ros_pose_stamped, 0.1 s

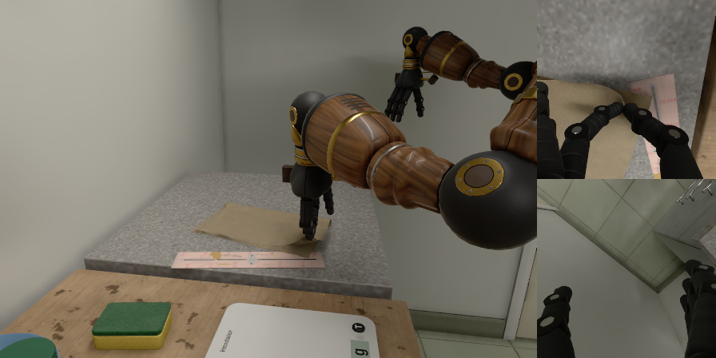R 699 -237 186, 0 0 -100, 0 100 0, 126, tips 0 -75 145, 23 74 147, 0 74 147, -23 74 147. L 438 408 46, 5 -7 -100, -59 81 -9, 0, tips 0 5 145, 23 -91 139, 0 -11 149, -23 -91 139. Camera -72 866 373, 78 -55 -31, -57 -82 0
right_pose: {position: {x: 0.6991, y: -0.2367, z: 0.1865}, orientation: {x: 0.000, y: -1.000, z: 0.000, w: 0.000}}
right_gripper: {position: 0.1261}
right_thumb: {thumb_x: 0.0000, thumb_y: -0.0753, thumb_z: 0.1451}
right_index: {index_x: 0.0230, index_y: 0.0736, index_z: 0.1467}
right_middle: {middle_x: 0.0000, middle_y: 0.0736, middle_z: 0.1467}
right_ring: {ring_x: -0.0230, ring_y: 0.0736, ring_z: 0.1467}
left_pose: {position: {x: 0.4381, y: 0.4076, z: 0.0455}, orientation: {x: -0.309, y: 0.950, z: -0.043, w: 0.011}}
left_gripper: {position: 0.0000}
left_thumb: {thumb_x: 0.0000, thumb_y: 0.0048, thumb_z: 0.1454}
left_index: {index_x: 0.0230, index_y: -0.0906, index_z: 0.1388}
left_middle: {middle_x: 0.0000, middle_y: -0.0108, middle_z: 0.1486}
left_ring: {ring_x: -0.0230, ring_y: -0.0906, ring_z: 0.1388}

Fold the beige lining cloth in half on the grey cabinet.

left_pose: {position: {x: 0.4388, y: 0.4074, z: 0.0473}, orientation: {x: -0.309, y: 0.950, z: -0.043, w: 0.011}}
left_thumb: {thumb_x: 0.0000, thumb_y: -0.0019, thumb_z: 0.1425}
left_index: {index_x: 0.0230, index_y: -0.0889, index_z: 0.1396}
left_middle: {middle_x: 0.0000, middle_y: 0.0026, middle_z: 0.1430}
left_ring: {ring_x: -0.0230, ring_y: -0.0883, ring_z: 0.1401}
